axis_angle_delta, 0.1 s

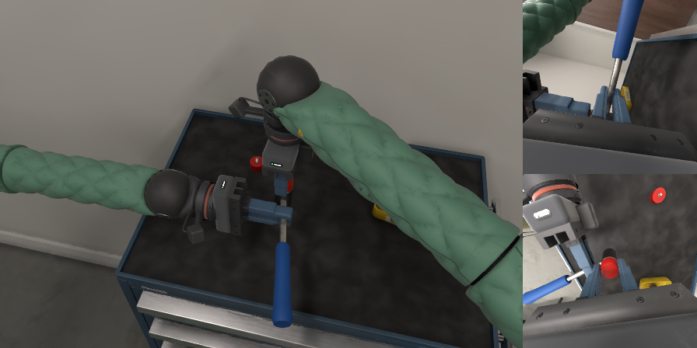R 680 -231 163, 1 -1 -100, 100 9 1, 29. L 637 -250 124, 14 -99 0, 0 0 -100, 10. Camera 177 -386 817, 59 23 -77, 36 -93 0

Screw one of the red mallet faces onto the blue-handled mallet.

right position: 0.0 0.0 0.0; rotation: 0.40 0.60 -0.70 0.6; gripper: 0.0
left position: 0.0 0.0 0.1; rotation: -0.82 0.57 0.08 0.4; gripper: 0.0
